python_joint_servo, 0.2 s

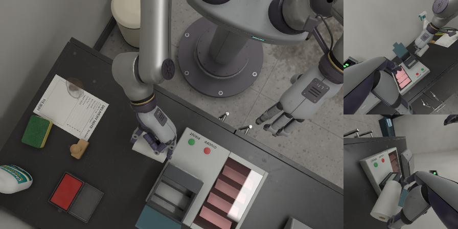R joints -16 30 78 14 29 -101, 664 -122 1056, 70 -9 -71, 10 99 -3, 55, tips 17 -2 138, 27 106 140, 5 32 78, -11 28 71. L joints -40 7 91 -33 62 30, 448 118 1202, 0 0 -100, -97 24 0, 106, tips 17 12 136, 28 -115 137, 5 -116 138, -18 -116 134. Camera 631 -78 1888, -9 -3 -100, -38 92 0
right.servo_j([-0.275, 0.532, 1.362, 0.238, 0.511, -1.770])
right.gripper.move(0.055)
right.move_thumb(0.017, -0.002, 0.138)
right.move_index(0.027, 0.106, 0.140)
right.move_middle(0.005, 0.032, 0.078)
right.move_ring(-0.011, 0.028, 0.071)
left.servo_j([-0.698, 0.124, 1.583, -0.576, 1.086, 0.526])
left.gripper.move(0.106)
left.move_thumb(0.017, 0.012, 0.136)
left.move_index(0.028, -0.115, 0.137)
left.move_middle(0.005, -0.116, 0.138)
left.move_ring(-0.018, -0.116, 0.134)

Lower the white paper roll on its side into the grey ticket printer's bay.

right.servo_j([-0.319, 0.629, 1.264, 0.208, 0.431, -1.714])
right.gripper.move(0.039)
right.move_thumb(0.019, 0.018, 0.139)
right.move_index(0.027, 0.087, 0.142)
right.move_ring(-0.011, 0.028, 0.070)
left.servo_j([-0.697, 0.124, 1.583, -0.574, 1.086, 0.525])
